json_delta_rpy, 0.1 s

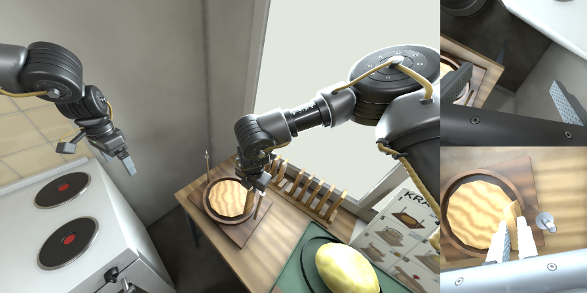R 487 -83 213, 20 -15 -97, -59 -80 0, 12. L 442 363 342, 0 0 -100, 41 91 0, 110. Base. Camera 136 8 683, 78 7 -62, 9 -100 0

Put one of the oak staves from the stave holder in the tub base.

{"right": {"position": {"x": 0.6, "y": -0.4, "z": -1.8}, "grip": 0.00}}
